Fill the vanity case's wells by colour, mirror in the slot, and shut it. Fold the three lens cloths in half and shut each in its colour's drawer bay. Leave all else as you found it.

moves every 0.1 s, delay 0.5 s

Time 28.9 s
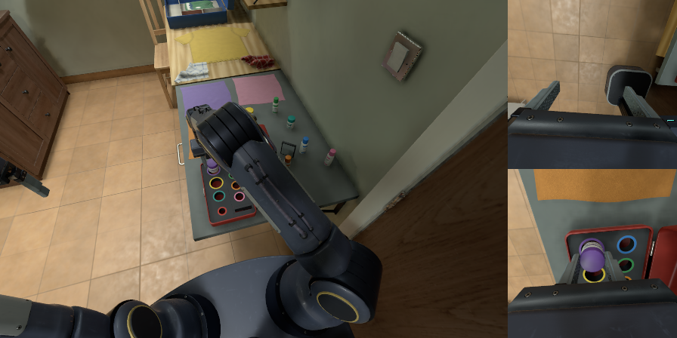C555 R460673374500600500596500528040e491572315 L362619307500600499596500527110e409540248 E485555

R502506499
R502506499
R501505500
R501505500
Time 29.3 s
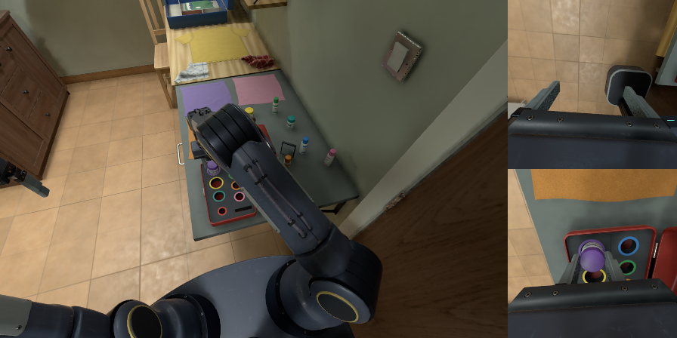C555 R460676374499600500596500528040e491573316 L362619307500600499596500527110e409540248 E485555

R501505500
R502505499
R502505499
R501499499
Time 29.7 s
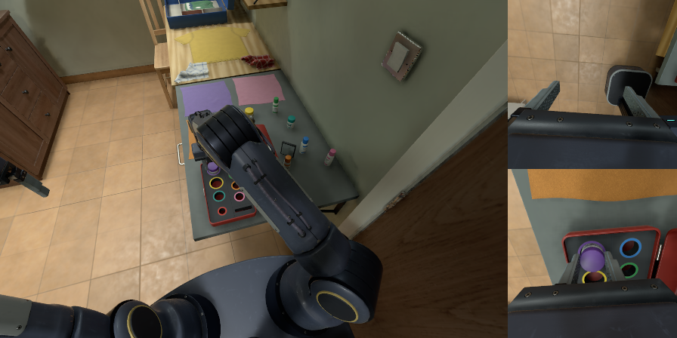C555 R460678373499600500596501528040e490574317 L362619307500600499596500527110e409540248 E485555

hold
hold
hold
hold
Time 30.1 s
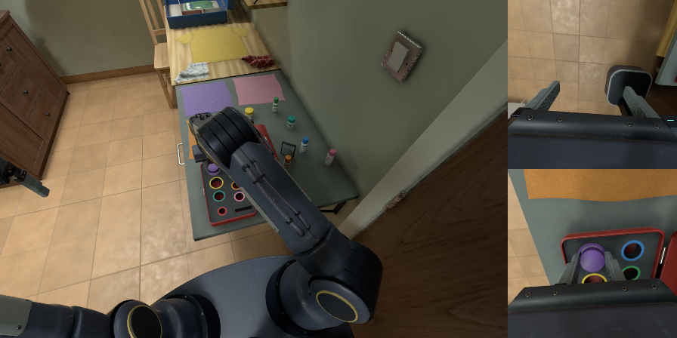C555 R460680374499600500596501528040e490576317 L362619307500600499596500527110e409540248 E485555

hold
R502499499500500500514
R502499499500500500510
hold
hold
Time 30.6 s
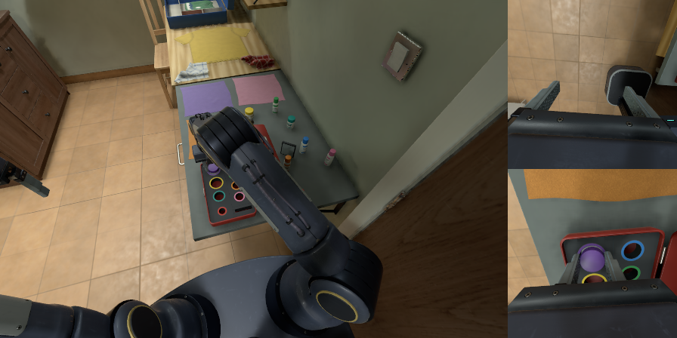C555 R460680374499600500596501528040e490576317 L362619307500600499596500527110e409540248 E485555

hold
hold
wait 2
R500489499
R500478499
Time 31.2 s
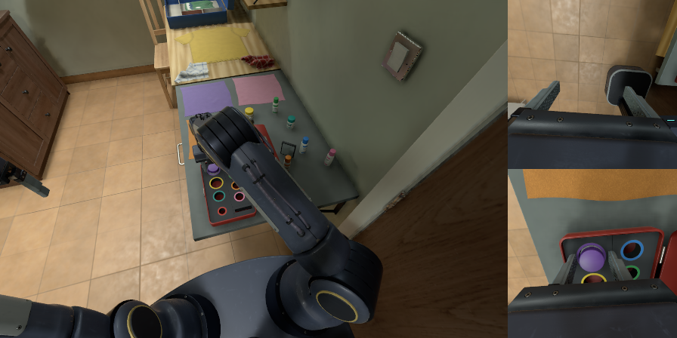C555 R460680374499600500596501528050e490575317 L362619307500600499596500527110e409540248 E485555

R500466498
R502462496500498500500
R506461492500493500500
R510463486499487499500
R514467481499484499500
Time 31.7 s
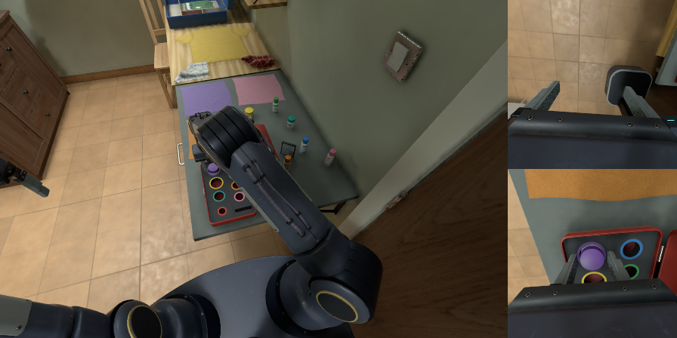C555 R460678373500600500596500528050e490575317 L362619307500600499596500527110e409540248 E485555

R514470478500483500500
R515471478500483500500
R514471478500483500486
R514471477500483500500e519476481
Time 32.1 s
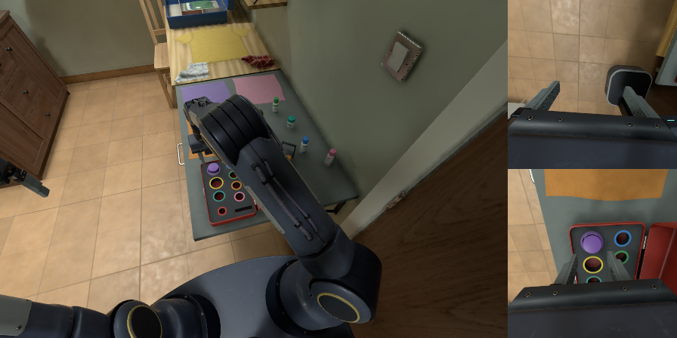C555 R461663371499600500594501534050e494566313 L362619307500600499596500527110e409540248 E485555

R514471477500484500500e519478481
R515472478500484500500
R517473480499483500500
R520477482499483499500
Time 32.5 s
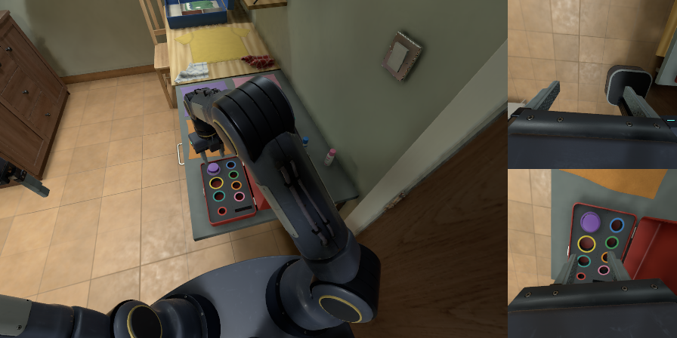C555 R468649362500600500582500558050e504551304 L362619307500600499596500527110e409540248 E485555

R524480485500483499500
R530485488500483500500
R535491492500483500500
R540495495500484500500
